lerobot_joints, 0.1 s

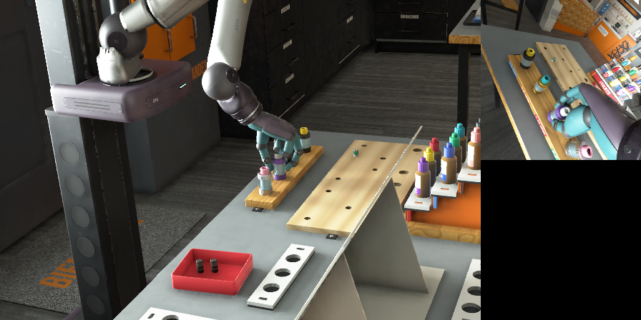R joints -21 61 -59 110 -76 -72 53, 505 -80 51, -2 1 -100, 81 59 -1, 20, tips 15 29 125, 24 63 126, 6 64 125, -10 43 56, -22 42 51. Torso joints 681. Base. Camera 1266 -1505 733, -48 79 -38, 87 49 -8
{"j1.pos": -20.7, "j2.pos": 60.7, "j3.pos": -58.6, "j4.pos": 110.2, "j5.pos": -76.3, "j6.pos": -72.4, "j7.pos": 53.4, "grip.pos": 21, "thumb_x.pos": 15.2, "thumb_y.pos": 28.5, "thumb_z.pos": 124.6, "index_x.pos": 24.1, "index_y.pos": 62.8, "index_z.pos": 125.6, "middle_x.pos": 6.3, "middle_y.pos": 63.8, "middle_z.pos": 125.2, "ring_x.pos": -10.0, "ring_y.pos": 42.8, "ring_z.pos": 55.9, "little_x.pos": -21.9, "little_y.pos": 42.3, "little_z.pos": 50.8, "t1.pos": 680.9, "forward.pos": 0.0, "left.pos": 0.0, "turn_left.pos": 0.0}

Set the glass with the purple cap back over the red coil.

{"j1.pos": -20.8, "j2.pos": 60.6, "j3.pos": -58.6, "j4.pos": 110.3, "j5.pos": -76.4, "j6.pos": -72.3, "j7.pos": 53.4, "grip.pos": 22, "thumb_x.pos": 15.2, "thumb_y.pos": 26.9, "thumb_z.pos": 124.6, "index_x.pos": 24.0, "index_y.pos": 64.4, "index_z.pos": 125.6, "middle_x.pos": 6.3, "middle_y.pos": 65.3, "middle_z.pos": 125.3, "ring_x.pos": -10.4, "ring_y.pos": 42.3, "ring_z.pos": 56.5, "little_x.pos": -21.6, "little_y.pos": 42.3, "little_z.pos": 50.7, "t1.pos": 680.9, "forward.pos": 0.0, "left.pos": 0.0, "turn_left.pos": 0.0}
